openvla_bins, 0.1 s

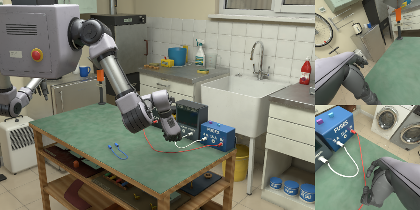R 59 159 1612, -21 66 72, 68 63 -38, 13, tips 16 27 108, 23 66 109, 5 43 74, -11 40 66, -27 38 59. L -647 -55 1917, 16 91 38, 34 31 -89, 96, tips 15 12 123, 26 -105 124, 5 -106 125, -16 -106 122, -40 -102 103. Base. Camera 741, 0 -95 -32

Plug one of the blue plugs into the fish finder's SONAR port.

115 133 115 127 117 110 35 128 128 128 128 128 128 128 128 128 128 128 128 128 128 128 128 128 128 128 128 128 255 128 128 128 128 128 128 128 128 128 128 128 128 128 128 128 128 128 128
